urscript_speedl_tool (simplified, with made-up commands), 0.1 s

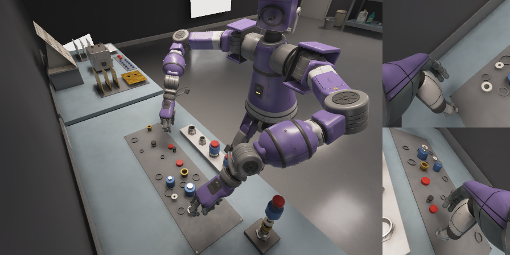R -119 691 821, 1 100 0, -28 0 -96, 47, tips 15 16 125, 24 78 125, 6 78 126, -10 40 66. L 41 626 342, 0 100 0, 92 0 40, 62, tips 15 -8 125, 23 -85 125, 6 -85 125, -10 -41 65. Base. Camera 789, -1 65 76, 100 2 0

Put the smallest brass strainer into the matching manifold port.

right: speedl(in_tool([-0.248, -0.064, 0.061, 0.00, 0.00, 0.00]), a=5)
right: rq_move(129)
right: set_thumb([0.000, 0.000, 0.000])
right: set_index([0.000, 0.000, 0.000])
right: set_middle([0.000, 0.000, 0.000])
right: set_ring([0.000, 0.000, 0.000])
left: speedl(in_tool([0.000, 0.000, 0.000, 0.00, 0.00, 0.00]), a=5)
left: rq_move(90)
left: set_thumb([0.000, 0.000, 0.000])
left: set_index([0.000, 0.000, 0.000])
left: set_middle([0.000, 0.000, 0.000])
left: set_ring([0.000, 0.000, 0.000])
set_base([0.000, 0.000, 0.00])
